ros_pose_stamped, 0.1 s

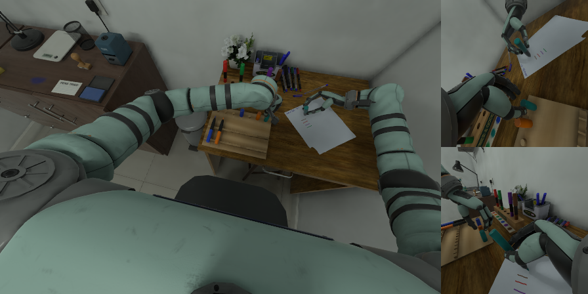R 528 -228 76, -45 62 -65, 80 59 1, 10, tips 12 27 104, 18 49 105, 4 50 105. L 493 -88 68, 0 1 -100, -81 59 0, 25, tips 12 -20 105, 20 -58 105, 5 -58 105. Base. Camera 126 13 577, 33 11 -94, 22 -97 -3
right_pose: {position: {x: 0.5282, y: -0.2282, z: 0.0764}, orientation: {x: -0.408, y: -0.811, z: -0.192, w: 0.373}}
right_gripper: {position: 0.0100}
right_thumb: {thumb_x: 0.0120, thumb_y: 0.0268, thumb_z: 0.1041}
right_index: {index_x: 0.0177, index_y: 0.0489, index_z: 0.1052}
right_middle: {middle_x: 0.0038, middle_y: 0.0499, middle_z: 0.1051}
left_pose: {position: {x: 0.4932, y: -0.0879, z: 0.0675}, orientation: {x: -0.451, y: 0.892, z: 0.003, w: 0.001}}
left_gripper: {position: 0.0251}
left_thumb: {thumb_x: 0.0120, thumb_y: -0.0204, thumb_z: 0.1050}
left_index: {index_x: 0.0203, index_y: -0.0581, index_z: 0.1053}
left_middle: {middle_x: 0.0051, middle_y: -0.0580, middle_z: 0.1055}
base: {forward: 0.0000, left: 0.0000, turn_left: 0.000}

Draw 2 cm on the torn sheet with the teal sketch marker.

right_pose: {position: {x: 0.5268, y: -0.2267, z: 0.0705}, orientation: {x: -0.408, y: -0.811, z: -0.191, w: 0.373}}
right_gripper: {position: 0.0000}
right_thumb: {thumb_x: 0.0128, thumb_y: 0.0373, thumb_z: 0.1012}
right_index: {index_x: 0.0169, index_y: 0.0416, index_z: 0.1020}
right_middle: {middle_x: 0.0039, middle_y: 0.0462, middle_z: 0.1034}
left_pose: {position: {x: 0.4931, y: -0.0881, z: 0.0558}, orientation: {x: -0.451, y: 0.892, z: 0.002, w: 0.002}}
left_gripper: {position: 0.0255}
left_thumb: {thumb_x: 0.0122, thumb_y: -0.0201, thumb_z: 0.1050}
left_index: {index_x: 0.0203, index_y: -0.0582, index_z: 0.1053}
left_middle: {middle_x: 0.0050, middle_y: -0.0586, middle_z: 0.1055}
base: {forward: -0.0002, left: 0.0002, turn_left: 0.000}
